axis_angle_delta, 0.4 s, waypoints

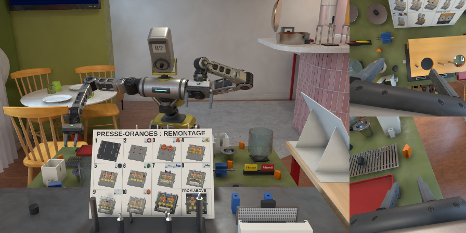R 455 -429 49, 69 21 -70, 30 -96 0, 44. L 375 300 310, 29 0 -96, 0 -100 0, 110. Base. Camera 1851 689 762, -90 -31 -31, -32 95 -2

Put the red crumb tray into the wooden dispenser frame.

right position: -1.3 3.3 0.2; rotation: 0.32 -0.20 -0.93 0.8
